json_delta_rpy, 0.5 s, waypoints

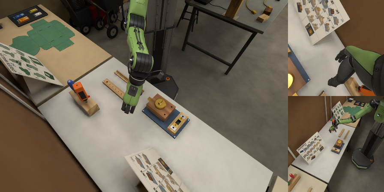R 586 -407 210, -28 3 -96, 73 -65 -23, 72, tips 15 4 125, 21 91 126, 4 90 125, -13 91 122. Base. Camera 928 -480 806, -51 18 -84, 32 95 1

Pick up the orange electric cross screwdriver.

{"arm": {"position": {"x": -85.9, "y": -177.7, "z": 18.6}, "rotation": {"roll": -8.8, "pitch": -4.0, "yaw": -28.6}, "thumb": {"thumb_x": 0.2, "thumb_y": 0.2, "thumb_z": -0.2}, "index": {"index_x": -0.1, "index_y": -0.2, "index_z": 0.3}, "middle": {"middle_x": 0.0, "middle_y": -0.5, "middle_z": 0.0}, "ring": {"ring_x": 0.0, "ring_y": -0.2, "ring_z": 0.0}}}
